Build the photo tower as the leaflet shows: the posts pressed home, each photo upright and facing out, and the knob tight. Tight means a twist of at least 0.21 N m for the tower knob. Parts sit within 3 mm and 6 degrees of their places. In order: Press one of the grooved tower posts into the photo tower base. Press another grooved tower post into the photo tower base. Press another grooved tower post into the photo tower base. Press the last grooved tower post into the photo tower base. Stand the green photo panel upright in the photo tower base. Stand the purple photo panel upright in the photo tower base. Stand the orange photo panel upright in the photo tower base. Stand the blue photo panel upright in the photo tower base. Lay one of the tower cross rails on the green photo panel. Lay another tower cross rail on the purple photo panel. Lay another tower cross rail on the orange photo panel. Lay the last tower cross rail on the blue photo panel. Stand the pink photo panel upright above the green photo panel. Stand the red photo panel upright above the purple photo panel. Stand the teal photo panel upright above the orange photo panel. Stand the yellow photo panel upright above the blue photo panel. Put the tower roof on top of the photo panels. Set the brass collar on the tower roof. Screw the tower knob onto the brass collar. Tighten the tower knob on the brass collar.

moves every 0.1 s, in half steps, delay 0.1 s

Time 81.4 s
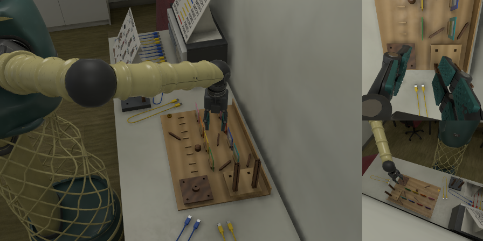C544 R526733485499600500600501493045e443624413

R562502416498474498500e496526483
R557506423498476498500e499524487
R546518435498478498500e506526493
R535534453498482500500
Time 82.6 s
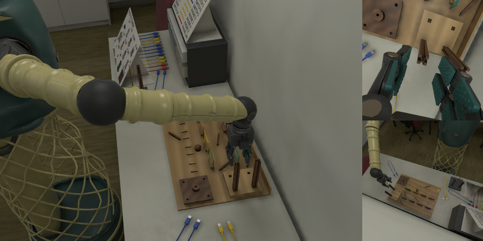C544 R541750463499600499598501518045e447636413

hold
R500508502500502498500
R502520502500504498500
R502540502
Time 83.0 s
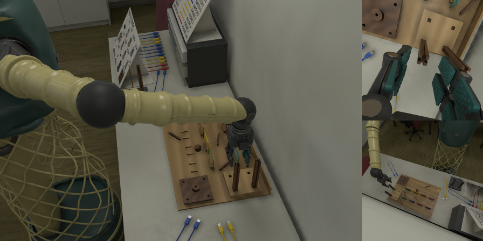C544 R541752463500600500599500517045e448637413

R501554504502502500500
R500554502
R498542500e509522504
R496530501e506518501
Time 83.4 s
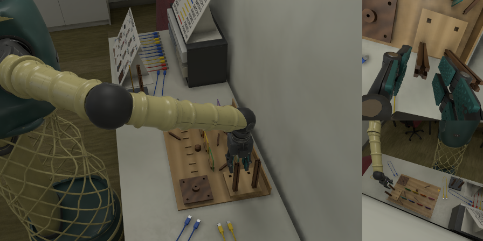C544 R542762463500600500599500516045e451641415

R498518502
R501506504
R499502504
hold
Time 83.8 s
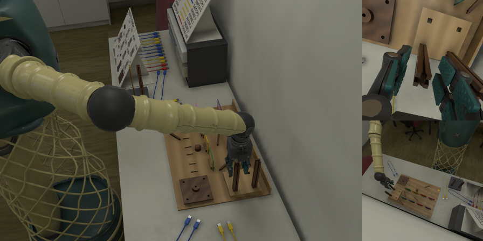C544 R542766464500600500599500516045e452643415

hold
hold
hold
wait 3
R499496504498500500460
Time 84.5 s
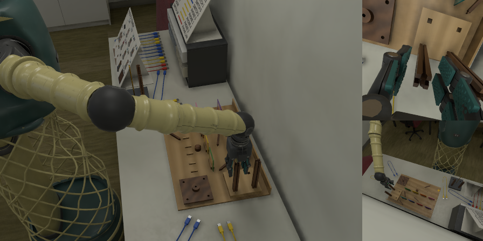C544 R541766463500600500599500516045e452643415

R499498504498500500460
R500498502500500500460
R498498500500500500473
hold
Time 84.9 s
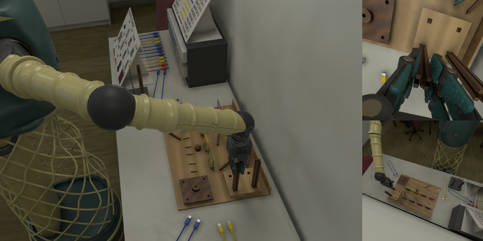C544 R541766464500600500599500516017e452643416

hold
R500494502
R500488502
R498478500
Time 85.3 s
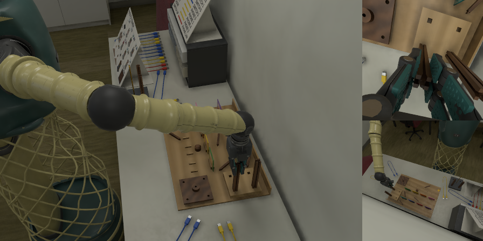C544 R542765464500600500599500516017e452642415

R498468500
R500466500
R502472500
R502482500
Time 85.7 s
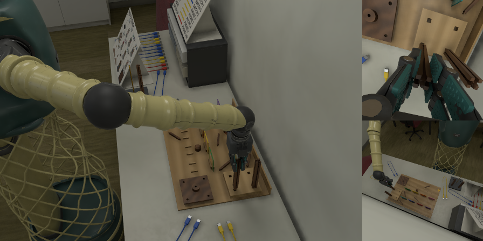C544 R542758463500600500599500516017e450640414

hold
hold
hold
hold
R499486504
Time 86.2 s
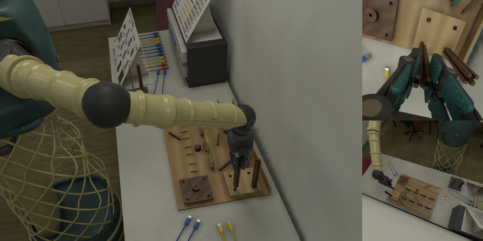C544 R542758463500600500599500516017e450639414

R497470505e490494490
R491454510
R485444519
R474444535
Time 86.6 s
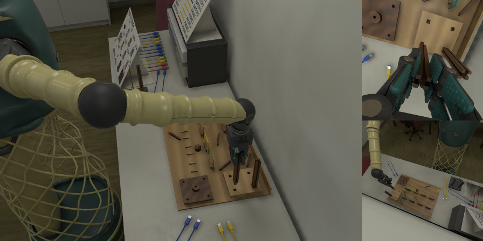C544 R541751465501600500599499516017e448637413

R462450549
R448462564e488476497
R437470576
R431476579
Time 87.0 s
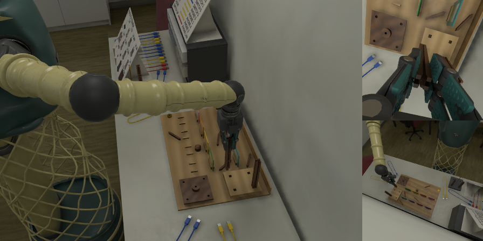C544 R530741478501600500599499516017e444629412

R432476581e498474510
R434476583e503476515
R435476586502498502500e505472522
R437478586e508472527
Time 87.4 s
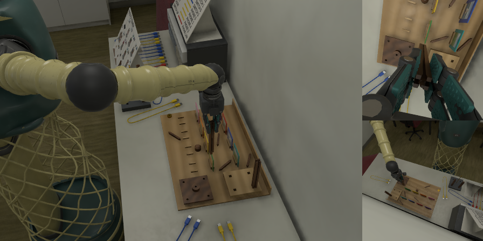C544 R515736496501600500599499517017e444623415

R436478584e510472529
R434478583e511468533
R432476583e512468538
R434474581e511468540
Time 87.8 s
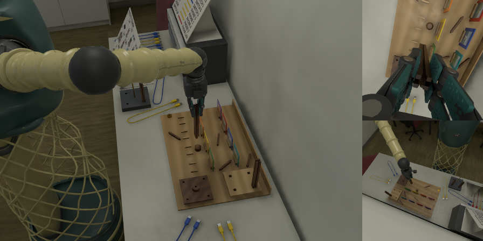C544 R501731514500600500599500517017e446616422

R435474579e513468542
R434474581e514468546
R434472583e513466552
R433474585500498500500e515466559
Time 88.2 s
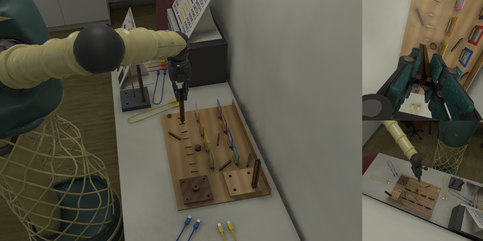C544 R486725531500600500599500517017e449608433

R435474588e516466565
R435476586e515466569
R435476586e513466571
R436474584e510466572
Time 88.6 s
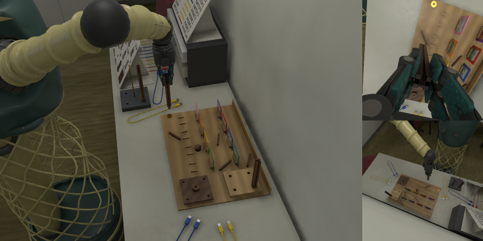C544 R472720550501600499598499518017e452600448

R436472584e508468574
R438474584e507470576
R438476584e506472579
R435478586e503472585
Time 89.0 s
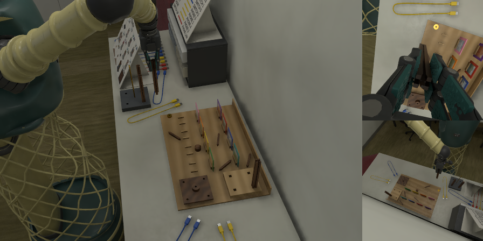C544 R457714568501600499598499518017e453593466

R435476588e499472586
R434476583e495474583
R433476579502498500500e492476580
R432474581e490478582
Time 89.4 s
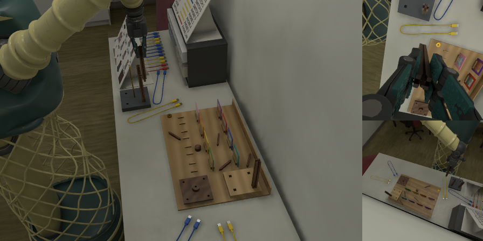C544 R443709585501600499598499518017e452586485

R433474587e486480587
R433476587e484482589
R431480585e480484588
R431484585e480488590
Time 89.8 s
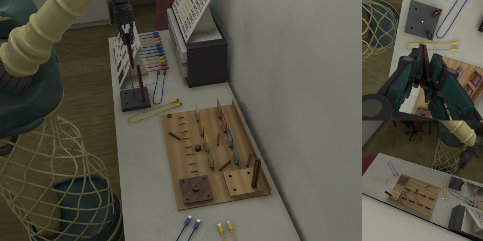C544 R428704604501600499598499518017e448581505

R434494581e479496592
R441520577e484506597
R449552568500498502500e490520598
R465580545e498530588
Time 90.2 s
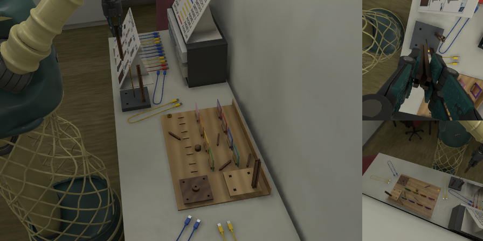C544 R414709620500600499598500519017e444583526

R483598521e504536573
R493604503e507538561
R499604494502500498500e507542557
R503606495e509546558
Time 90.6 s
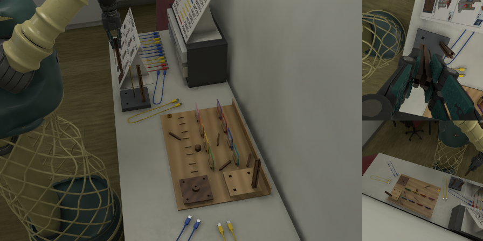C544 R411731622500600499598500519017e445591541

R506608499e507550559
R506602501e503550560
R504590501e500546553
R502564500
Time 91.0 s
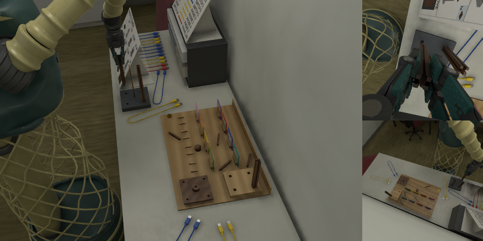C544 R412750623500600499598500519017e446600551

R498538498
R500516498
hold
hold
